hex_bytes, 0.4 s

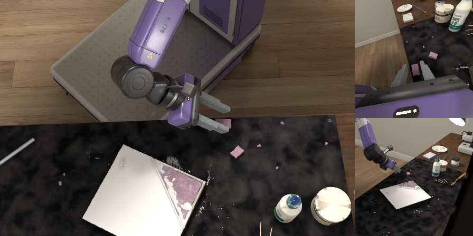R 60 991 421, 72 68 -8, -11 0 -99, 40. Camera 1017, -4 92 39, 100 5 0

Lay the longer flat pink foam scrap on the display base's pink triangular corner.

7B0804840800800800A25
